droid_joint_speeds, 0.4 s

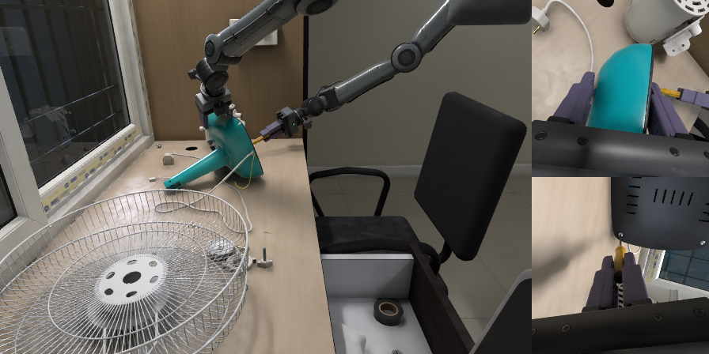R joints 31 -14 -10 33 -33 -6 56, 624 140 68, 53 76 -38, 1 44 90, 12. L joints 79 43 -111 56 -23 27 -86, 693 328 166, 43 -48 -76, -48 -84 26, 60. Torso joints 486. Base. Camera -49 1216 461, 49 -78 -40, -85 -52 -3

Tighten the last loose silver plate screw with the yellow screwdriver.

[-0.02, -0.10, 0.34, 0.00, -0.04, -0.22, 1.81, 1.00, 0.00, 0.00, 0.00, 0.00, 0.00, 0.00, 0.00, 0.75, -0.001, 0.000, 0.000, 0.000]
